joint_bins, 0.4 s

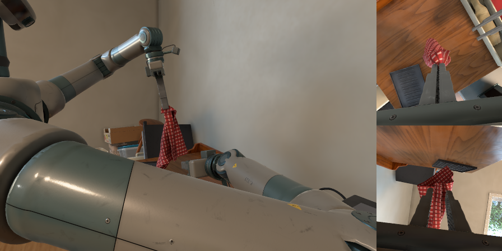R joints 77 49 -89 120 -62 18 -43, 536 14 156, 10 95 -30, -99 11 0, 26. L joints 120 44 -86 113 111 -95 44, 530 187 342, 18 -10 -98, -46 -89 0, 2. Torso joints 581. Base. Camera 158 -584 423, 52 84 -18, 85 -52 2

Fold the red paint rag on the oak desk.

139 123 111 130 114 111 146 52 135 125 121 131 127 127 172 0 128 128 128 128
